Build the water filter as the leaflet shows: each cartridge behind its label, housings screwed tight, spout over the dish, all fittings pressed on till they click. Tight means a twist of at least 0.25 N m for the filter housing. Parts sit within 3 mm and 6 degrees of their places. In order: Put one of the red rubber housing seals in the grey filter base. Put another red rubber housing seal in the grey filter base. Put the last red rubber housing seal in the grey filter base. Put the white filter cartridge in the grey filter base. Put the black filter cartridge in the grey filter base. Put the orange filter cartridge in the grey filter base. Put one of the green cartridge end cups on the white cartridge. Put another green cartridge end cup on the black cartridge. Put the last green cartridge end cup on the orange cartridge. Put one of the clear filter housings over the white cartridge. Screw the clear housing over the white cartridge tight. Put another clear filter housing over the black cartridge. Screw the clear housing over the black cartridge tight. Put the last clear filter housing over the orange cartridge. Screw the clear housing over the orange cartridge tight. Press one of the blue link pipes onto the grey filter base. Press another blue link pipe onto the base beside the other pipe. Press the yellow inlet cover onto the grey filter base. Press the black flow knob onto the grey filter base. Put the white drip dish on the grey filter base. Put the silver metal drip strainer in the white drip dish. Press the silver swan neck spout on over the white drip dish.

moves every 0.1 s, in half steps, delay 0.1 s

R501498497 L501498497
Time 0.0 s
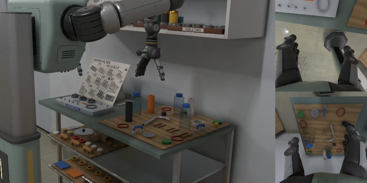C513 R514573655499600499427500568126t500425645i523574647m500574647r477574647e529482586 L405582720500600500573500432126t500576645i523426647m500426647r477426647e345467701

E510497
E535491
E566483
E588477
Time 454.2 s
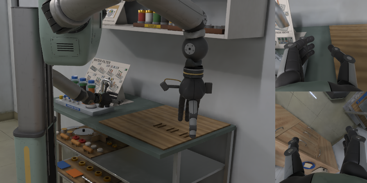C513 R538580493499600500503500600126t500425645i523574647m500574647r477574647e492478446 L473627731565524572570516431038t500529645i523473646m500473647r477473646e386563631

L629510465494504523500e547538517
L627506464496504522500e554540517
L627502461495504524500e565542515
L625498457495506524500
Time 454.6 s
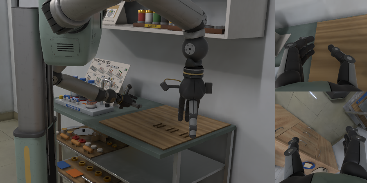C513 R538580493499600500503500600126t500425645i523574647m500574647r477574647e492478445 L501629723562537569565525428038t500529645i523473646m500473647r477473646e397571633

L626490453495508524500
L622486451494510525500
L623478443494512525500e590532516
L616472439494514525500
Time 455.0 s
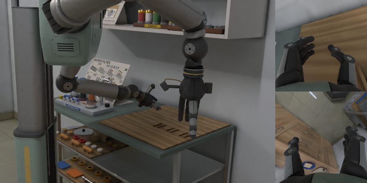C513 R538580493499600500503500600126t500425645i523574647m500574647r477574647e492478445 L529628713558551564554534423038t500529645i523473646m500473647r477473646e414580635

L610466434496516526500
L603460429496520526500
L598452423496522526500e597510526
L593444419496524526500e602502540
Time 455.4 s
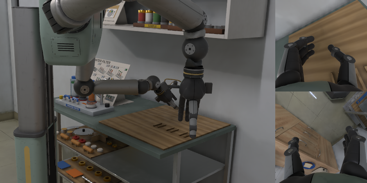C513 R538580493499600500503500600126t500425645i523574647m500574647r477574647e492478445 L553620697554564554536541416038t500529645i523473646m500473647r477473646e434585638

L584440418494526528500e605492549
L579432414493530527500e612478564
L576426409493532527500
L569426412496532526500
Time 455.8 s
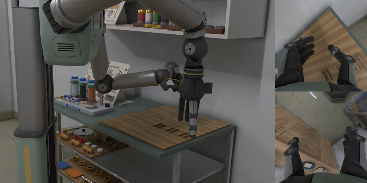C513 R538580493499600500503500600126t500425645i523574647m500574647r477574647e492478445 L570608681551575543513542410038t500529645i523473646m500473647r477473646e457583649

L561426416497530528500
L551430423498526526500
L541438436499522522500
L531452451498516516500
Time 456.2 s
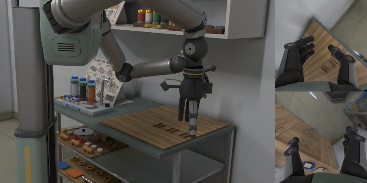C513 R538580493499600500503500600126t500425645i523574647m500574647r477574647e492478445 L584592661542586531482541410038t500529645i523473646m500473647r477473646e481571663

L516472472
L503490490499502502500
hold
hold
